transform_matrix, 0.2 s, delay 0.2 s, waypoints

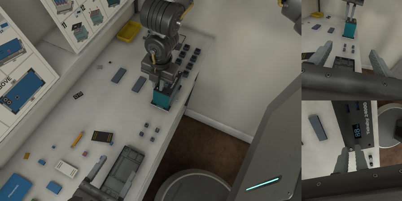R 443 -171 973, 0 -1 -100, -99 -12 0, 16. L 382 136 983, 12 -98 -14, -99 -12 0, 84. Base. Camera 239 205 1585, 27 -43 -86, -83 -56 2
right matrix: 0.121 -0.993 -0.001 0.443 -0.993 -0.121 -0.009 -0.171 0.009 0.002 -1.000 0.973; gripper: 0.016
left matrix: 0.021 -0.993 0.117 0.382 -0.135 -0.118 -0.984 0.136 0.991 0.005 -0.136 0.983; gripper: 0.084
base: 0.000 0.000 0.000

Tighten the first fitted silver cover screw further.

right matrix: 0.118 -0.993 0.000 0.443 -0.993 -0.118 -0.006 -0.169 0.006 0.000 -1.000 0.971
left matrix: 0.020 -0.993 0.116 0.382 -0.135 -0.117 -0.984 0.135 0.991 0.004 -0.136 0.983
base: 0.000 0.000 0.001
